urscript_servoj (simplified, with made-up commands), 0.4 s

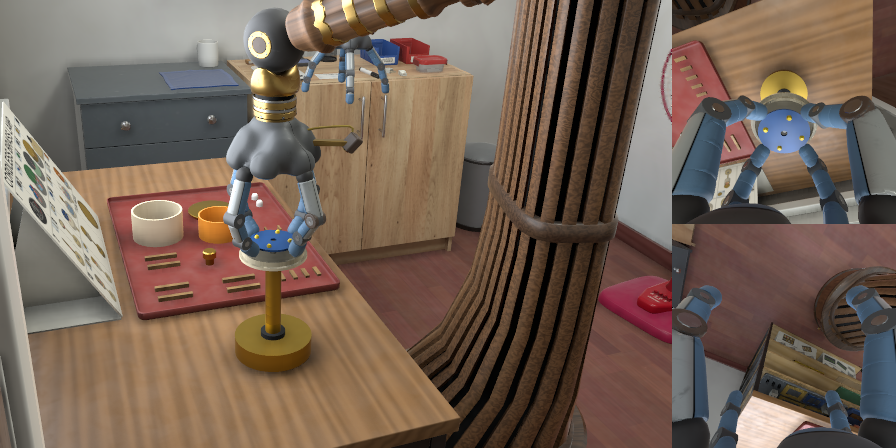R joints 105 105 -123 142 73 -58 -53, 297 -499 160, 0 0 -100, 0 100 0, 195, tips 0 -110 179, 109 0 179, 0 109 179, -109 0 179. L joints 85 101 -111 118 90 -66 -14, 505 518 202, 0 0 -100, -71 71 0, 67, tips 0 43 178, 43 0 179, -1 -43 178, -44 1 178. Torso joints 422. Base. Camera 520 1506 681, -10 -90 -42, -100 9 4
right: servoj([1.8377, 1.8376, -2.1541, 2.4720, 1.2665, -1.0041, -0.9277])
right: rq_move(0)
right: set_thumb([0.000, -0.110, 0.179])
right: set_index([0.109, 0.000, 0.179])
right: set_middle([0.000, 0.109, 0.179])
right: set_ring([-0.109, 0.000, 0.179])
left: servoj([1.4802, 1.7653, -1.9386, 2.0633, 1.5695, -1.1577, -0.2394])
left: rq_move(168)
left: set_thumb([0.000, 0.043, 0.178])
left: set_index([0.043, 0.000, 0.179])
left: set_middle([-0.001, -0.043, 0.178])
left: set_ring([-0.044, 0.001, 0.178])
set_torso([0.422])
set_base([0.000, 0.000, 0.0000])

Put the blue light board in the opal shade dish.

left: servoj([1.4787, 1.7593, -1.9423, 2.0601, 1.5631, -1.1569, -0.2388])
left: rq_move(188)
left: set_thumb([0.000, 0.040, 0.177])
left: set_index([0.041, 0.000, 0.178])
left: set_middle([-0.001, -0.039, 0.177])
left: set_ring([-0.040, 0.000, 0.177])
